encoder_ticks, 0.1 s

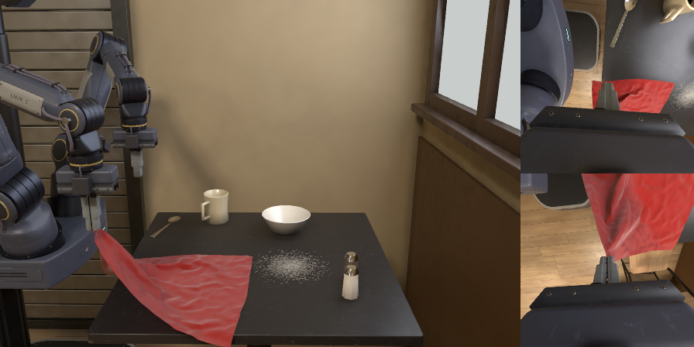R joints 18 -5 -3 106 -20 72 -106, 319 -392 962, 0 0 -100, 100 0 0, 2. L joints -28 24 26 103 -23 73 -27, 319 -22 962, 0 0 -100, 100 0 0, 0. Torso joints 412. Camera 687 -1366 1365, -2 96 -29, 100 2 -1
2254,1992,2010,3259,1821,2863,841,2,1733,2323,2340,3217,1786,2881,1742,0,412

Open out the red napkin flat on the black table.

2247,1981,2017,3233,1824,2905,839,0,1727,2312,2346,3192,1797,2918,1738,0,412
